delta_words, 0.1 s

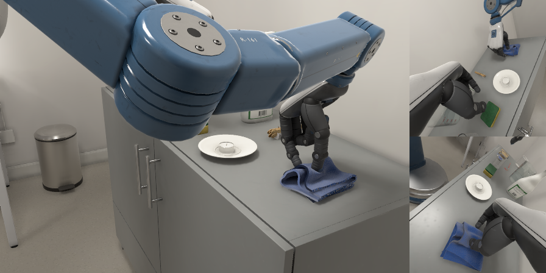R 221 369 773, 12 97 -20, -48 23 85, 20, tips 21 38 176, 22 96 178, 9 62 102, -14 57 92, -31 56 82. L -35 203 1024, 0 100 1, -100 0 6, 18, tips 21 -39 177, 22 -93 178, 9 -62 106, -14 -57 94, -30 -55 84. Camera 412, 0 37 93, 100 0 0

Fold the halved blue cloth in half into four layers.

R left 1 up 1 away 1 close 1t500502500i500499500m500500502r500500501l500500501 L right 0 open 1t500500500i499500500m500500500r500500500l500500500
